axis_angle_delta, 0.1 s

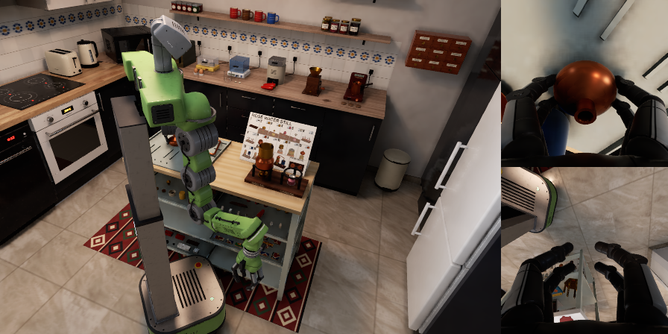R 150 -498 71, -9 -4 -100, 43 -90 0, 31, tips 18 -24 147, 18 23 146, -18 24 147, -18 -24 146. L 186 667 33, 0 0 -100, -98 20 0, 80, tips 19 49 147, 18 -46 147, -18 -47 147, -18 48 146. Base. Camera -207 -1132 1109, 39 72 -58, 90 -44 6

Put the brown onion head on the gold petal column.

right position: 0.0 0.0 0.0; rotation: -0.79 -0.61 -0.05 0.1; gripper: 3.1; thumb: 0.0 0.0 0.0; index: 0.0 -0.1 0.0; middle: 0.0 0.0 0.0; ring: 0.0 0.0 0.0
left position: 0.1 -0.1 1.0; gripper: 6.5; thumb: 0.0 -1.8 -0.1; index: 0.0 3.1 -0.5; middle: 0.0 3.2 -0.5; ring: 0.0 -3.4 -0.6
base: 0.0 0.0 0.0
